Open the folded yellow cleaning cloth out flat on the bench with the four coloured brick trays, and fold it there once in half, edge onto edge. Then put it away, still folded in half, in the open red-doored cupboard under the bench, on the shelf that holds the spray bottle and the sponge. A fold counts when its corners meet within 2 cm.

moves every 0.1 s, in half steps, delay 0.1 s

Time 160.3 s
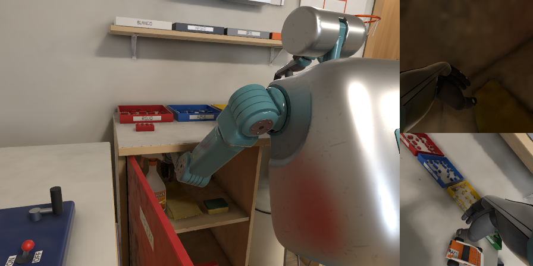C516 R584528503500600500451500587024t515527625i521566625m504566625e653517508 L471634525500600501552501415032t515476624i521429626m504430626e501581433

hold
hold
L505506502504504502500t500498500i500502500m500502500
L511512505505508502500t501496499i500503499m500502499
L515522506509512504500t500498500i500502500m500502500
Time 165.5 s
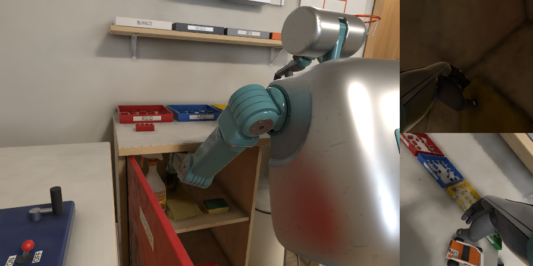C516 R584528503500600500451500587024t515527625i521566625m504566625e653517508 L476645526498600505540506409042t515482624i521424626m504425625e504583433

hold
hold
Lt500497500i500503500m500502500
L501500498t500495500i500506500m500505500
L502500496t500495500
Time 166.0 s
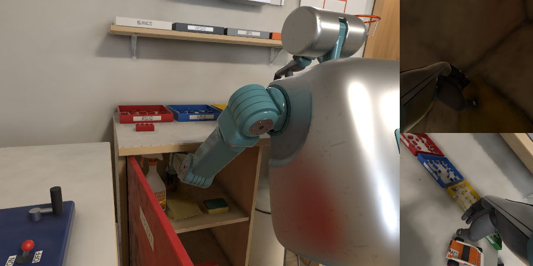C516 R584528503500600500451500587024t515527625i521566625m504566625e653517508 L476646526498600505540506409041t515481624i521425626m504425625e504582433

Lt500496500i500506500m500505500
L501500498t500496500i500506500m500505500
L501500498t500496500i500506500m500505500
L501500498t500496500i500506500m500505500
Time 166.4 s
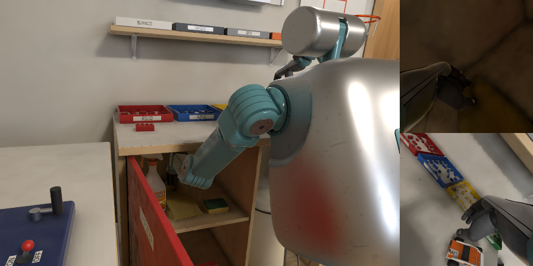C516 R584528503500600500451500587024t515527625i521566625m504566625e653517508 L477646526498600505540506409030t515476624i521432626m504431625e504583432

L501500498t500496500i500506500m500505500
L502500496t500495500i500506500m500505500
Lt500495500i500506500m500505500
L501500498t500495500i500506500m500505500
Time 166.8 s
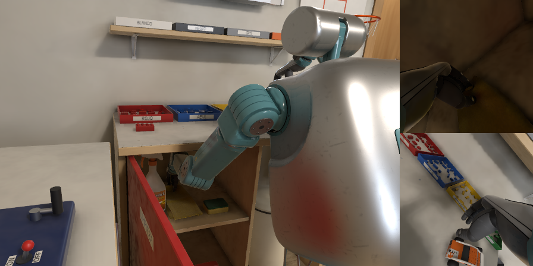C516 R584528503500600500451500587024t515527625i521566625m504566625e653517508 L477646525498600505540506409019t515472624i521439626m504437625e504584432

L501500498t500495500i500507500m500505500
Lt500494500i500507500m500505500
L501500498t500494500i500508499m500506500
Lt500493500i500508498m500506500
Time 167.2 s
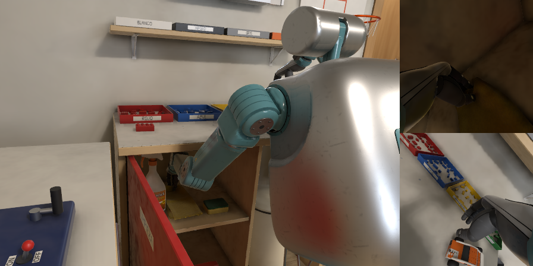C516 R584528503500600500451500587024t515527625i521566625m504566625e653517508 L477645525498600505540506409010t515469625i521445627m504442626e504584431

Lt500493499m500506499
Lt500496499i499504499m500507499
Lm500507499
Lt501493498m500502499
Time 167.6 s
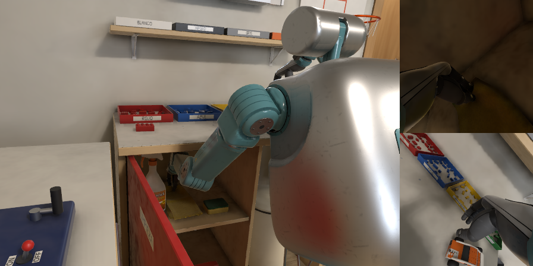C516 R584528503500600500451500587024t515527625i521566625m504566625e653517508 L477645525498600505540506409005t514468626i522449626m504447626e504584431

Lt502480494i499511496m501504497
Lt504468488i498518492m501508495
Lt505461482i497523488m501511493
Lt505462483
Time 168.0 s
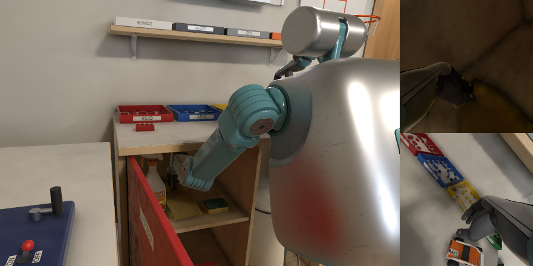C516 R584528503500600500451500587024t515527625i521566625m504566625e653517508 L477645525498600505540506409002t514467625i522450626m504449626e504584431

hold
hold
hold
L498494504504500502500
L498488505507500503500
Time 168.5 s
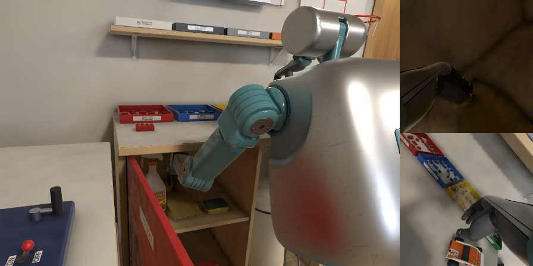C516 R584528503500600500451500587024t515527625i521566625m504566625e653517508 L477645525497600505540506409000t514465625i522450626m503450625e504584431

L496482509511500505500
L496482514515500506500
L497490516518502508500
L501502513518504508500
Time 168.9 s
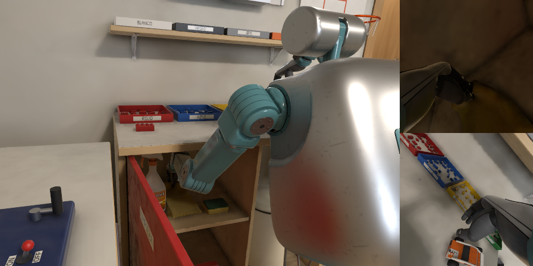C516 R584528503500600500451500587024t515527625i521566625m504566625e653517508 L476642528494599515540516410000t514464625i522449626m503450625e504585429

L501512512515502506500
L502518510509502504500
L504516506
L504512502502500501500
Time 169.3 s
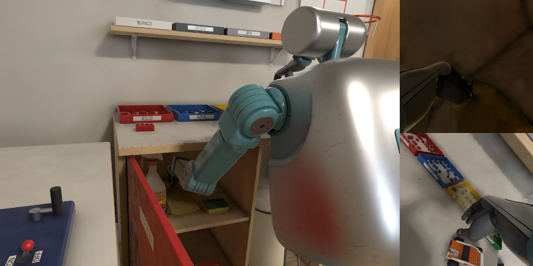C516 R584528503500600500451500587024t515527625i521566625m504566625e653517508 L476645530490597523537525411000t514464625i522449626m503450625e506586429

hold
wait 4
Lt504474489i498515493m501504497
Lt502495497i499496499m501490500
Lt501513499i499483500m501485500
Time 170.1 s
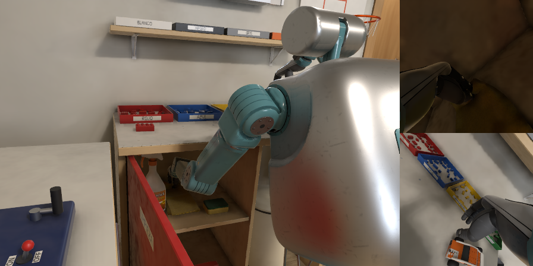C516 R584528503500600500451500587024t515527625i521566625m504566625e653517508 L477645530490597524537526411000t515464625i522449626m503449625e506586429

Lt500516499i498480499m501480500
Lt500519500i498480498m501483500
Lt500510500i499490499m500491500
Lt500506500i500497500m500498500
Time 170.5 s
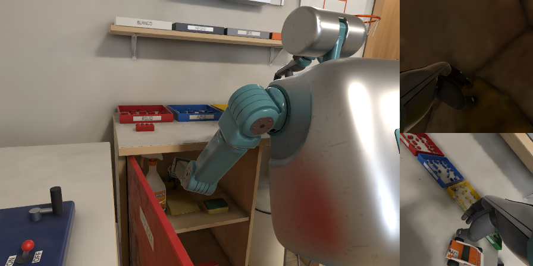C516 R584528503500600500451500587024t515527625i521566625m504566625e653517508 L477646530490597524537526411032t515476624i521430625m504430625e506586429

Li501502501
Lt500500501i501498501m500499501
Lt501494500i500501500m500500501
Lt501489499i500503499m500501499
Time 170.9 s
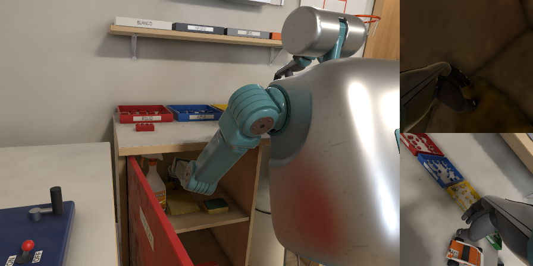C516 R584528503500600500451500587024t515527625i521566625m504566625e653517508 L477645530490597524537526411039t515480624i521426625m504427625e506586429

Lt501487498i499506499m500503499
L498498504t500491499m500503499
L496494509502500501500t500497500i500501500
L494486515t500501500
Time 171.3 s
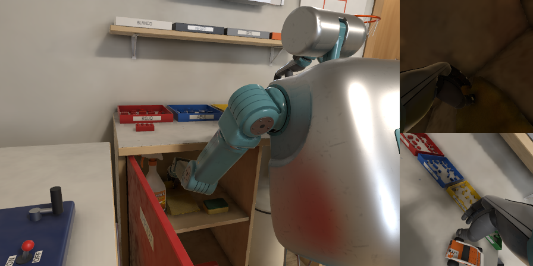C516 R584528503500600500451500587024t515527625i521566625m504566625e653517508 L477645531490597524537526411023t516468623i521431624m504429624e506586429

L491480516502498501500t500503501
L491468511500496500500
L489460504498492499500t500503501i500499501m500500501
L486462487489490495500t499508501i500498501m500499501
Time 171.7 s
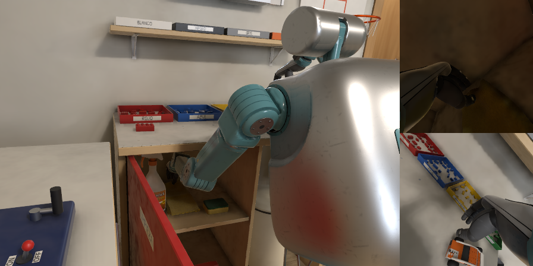C516 R584528503500600500451500587024t515527625i521566625m504566625e653517508 L475640533489596524539527412026t516471624i521430625m504430624e506585431

L483466473482488490500i500498501m500498501e479494493
L484474471481488489500m500498500
L488482477484490493500t500503500i500499500
L493492486489494495500
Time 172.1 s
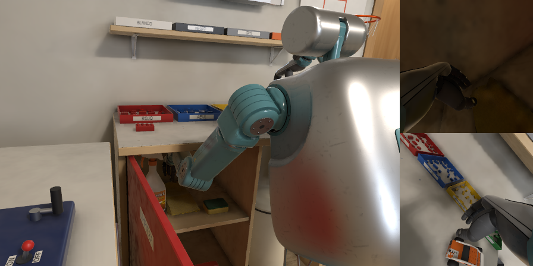C516 R584528503500600500451500587024t515527625i521566625m504566625e653517508 L472633528494599512548514413035t515478624i521428626m504428625e503584430

hold
L500498500
hold
L500500500
L508500492502502501500
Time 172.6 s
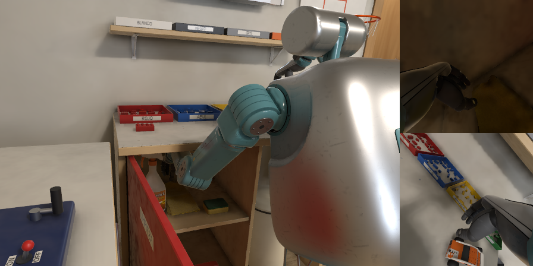C516 R584528503500600500451500587024t515527625i521566625m504566625e653517508 L471632527495599509549510414036t515479624i521428626m504428625e502583431

L517498481505506502500
L532494466509510504500
L545492452511512505500
L547494438511512505500
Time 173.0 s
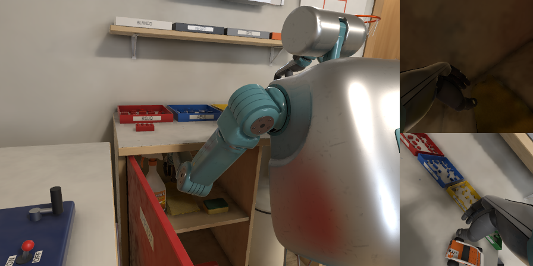C516 R584528503500600500451500587024t515527625i521566625m504566625e653517508 L475632523494599513546515412036t515479624i521428626m504428625e502587424

L545496432507510503500
L538496427504506502500
L535498426
L530500426500502500500
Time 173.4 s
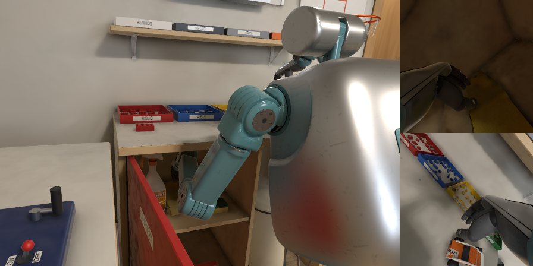C516 R584528503500600500451500587024t515527625i521566625m504566625e653517508 L484630509492598520539521410036t515479624i521428626m504428625e504594406

L529500430
L521500446
L513500464
L505500483
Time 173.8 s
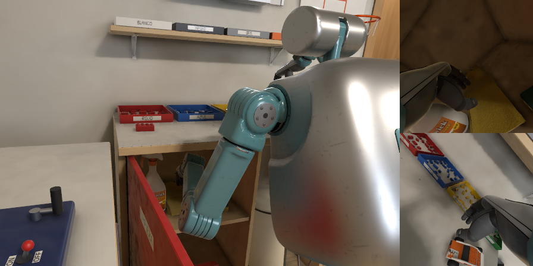C516 R584528503500600500451500587024t515527625i521566625m504566625e653517508 L490630495492598520538521410036t515479624i521428626m504428625e506596391

L502500495
hold
hold
L501514498493502497500
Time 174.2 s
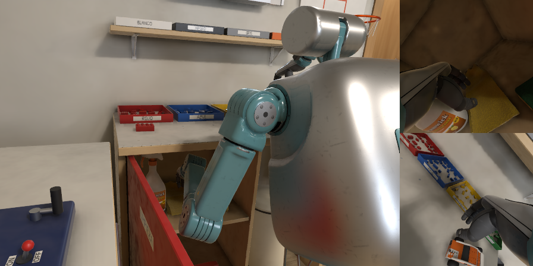C516 R584528503500600500451500587024t515527625i521566625m504566625e653517508 L491630492492598520538521410036t515479624i521428626m504428625e507596388

L502532496487502494500
L500548496480500491500
L501556494476500490500
L502554495480500491500
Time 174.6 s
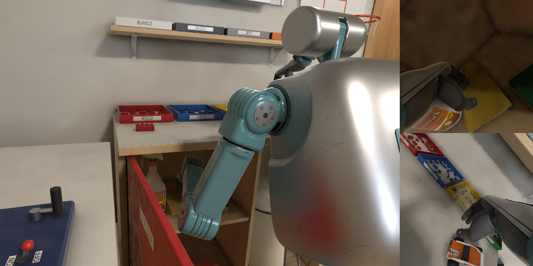C516 R584528503500600500451500587024t515527625i521566625m504566625e653517508 L491638491497600508538509408036t515479624i521428626m504428625e506596391

L503546497487500494500
L501532498
L499518497
L504508491
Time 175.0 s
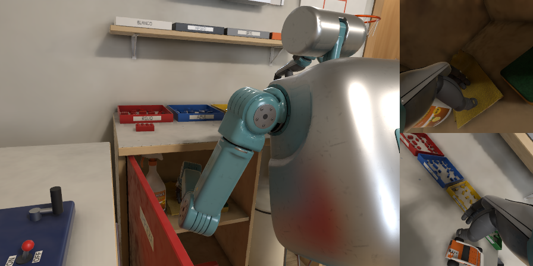C516 R584528503500600500451500587024t515527625i521566625m504566625e653517508 L492646490500600500538500408036t515479624i521428626m504428625e506596395

L509504480
L513502471
L515502465
L516502463
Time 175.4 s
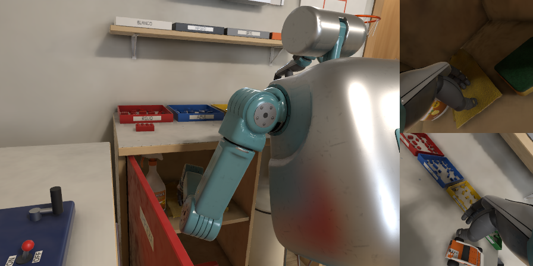C516 R584528503500600500451500587024t515527625i521566625m504566625e653517508 L494647485500600501538501408036t515478624i521427626m504427625e507596391

L516502463
L514502467e501498468
L515502471t501501500e499496471
L511496481
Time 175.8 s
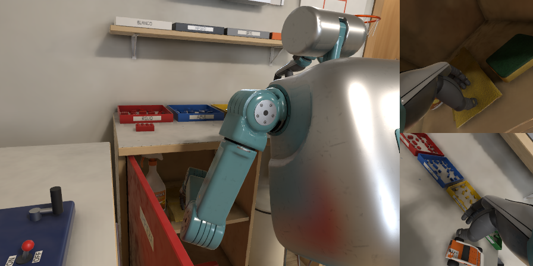C516 R585528503500600500451500587024t515527625i521566625m504566625e653517508 L497647478500600501538501408036t515478624i521427626m504427625e508596383

L505488489
L498474499502500501500
L498458505505500502500
L496446509513500506500t499500500
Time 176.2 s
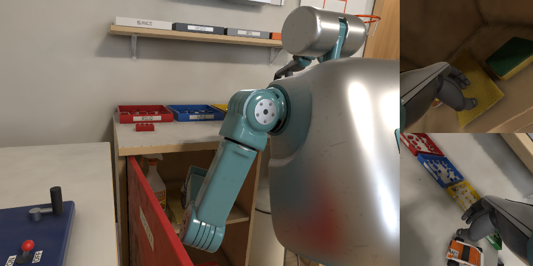C516 R584528503500600500451500587024t515527625i521566625m504566625e653517508 L497643477500600502538502408037t516479624i521427626m504427625e507595380

L495442511518500508500
L493450510518500508500
L494462508515500506500
L498480505509500504500
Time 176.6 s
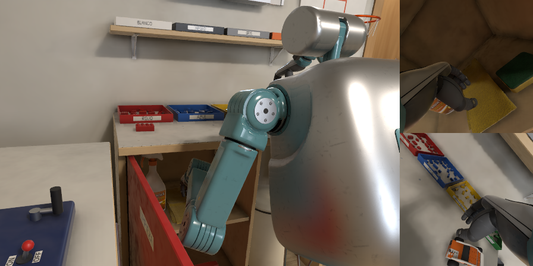C516 R584528503500600500451500587024t515527625i521566625m504566625e653517508 L496632479495599514538515409037t515479624i521427626m504427625e507595378

L499494502
hold
hold
L493506486502496501500
L487514470504492502500
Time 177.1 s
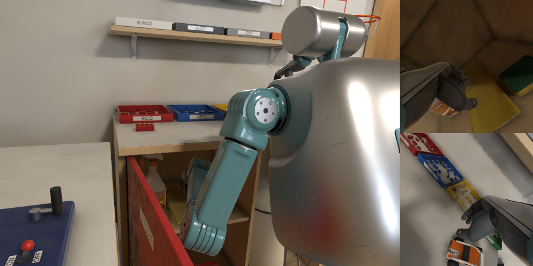C516 R584528503500600500451500587024t515527625i521566625m504566625e653517508 L496630480493598517538518409037t515479624i521427626m504427625e507595377

L479520454505490502500
L475528443507488505500
L474534445508486506500
L476538455509486504500
